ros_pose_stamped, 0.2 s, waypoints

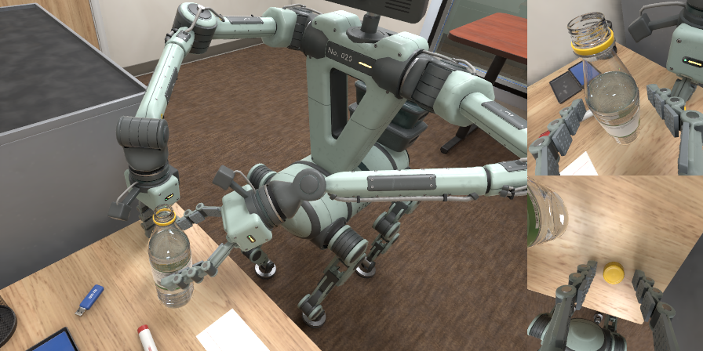R 671 18 22, 0 0 -100, 17 -99 0, 55. L 709 131 112, 74 -44 -50, -51 -86 0, 90. Camera 861 463 581, -55 -53 -65, -74 67 7
right_pose: {position: {x: 0.6715, y: 0.0184, z: 0.0223}, orientation: {x: 0.996, y: 0.085, z: -0.001, w: 0.000}}
right_gripper: {position: 0.0550}
left_pose: {position: {x: 0.7088, y: 0.1307, z: 0.1121}, orientation: {x: 0.836, y: -0.231, z: 0.480, w: 0.132}}
left_gripper: {position: 0.0899}

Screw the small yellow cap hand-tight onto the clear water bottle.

right_pose: {position: {x: 0.6715, y: 0.0183, z: 0.0204}, orientation: {x: 0.996, y: 0.085, z: -0.001, w: 0.000}}
right_gripper: {position: 0.0004}
left_pose: {position: {x: 0.7104, y: 0.1297, z: 0.1119}, orientation: {x: 0.835, y: -0.230, z: 0.482, w: 0.131}}
left_gripper: {position: 0.0541}
